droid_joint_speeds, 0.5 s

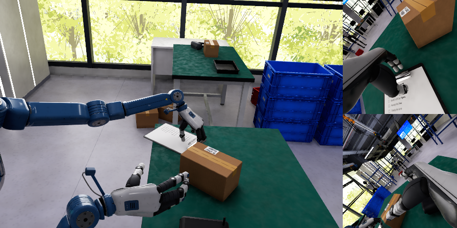R joints 31 18 -25 122 17 -51 99, 779 9 326, 41 91 -9, 91 -41 9, 136, tips 21 -15 175, 30 148 177, 6 149 178, -18 150 173, -40 147 146. L joints 64 39 -23 38 -118 74 132, 920 637 43, -2 5 -100, -89 46 4, 64, tips 21 -24 177, 34 -109 178, 9 -109 178, -14 -57 94, -31 -55 85. Torso joints 321. Camera 797 -729 938, 0 88 -47, 100 2 4

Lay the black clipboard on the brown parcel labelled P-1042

[0.00, 0.00, 0.00, 0.00, 0.00, 0.00, 0.00, 0.00, 0.000, 0.000, 0.000, 0.000, 0.000, 0.000, 0.000, 0.000, 0.000, 0.000, 0.000, 0.000, 0.000, 0.000, 0.000, 0.05, -0.03, -0.04, -0.09, -0.01, -0.05, -0.22, 0.53, 0.000, 0.000, 0.000, 0.000, 0.000, 0.000, 0.000, 0.000, 0.000, 0.000, 0.000, 0.000, 0.000, 0.000, 0.000, 0.000]
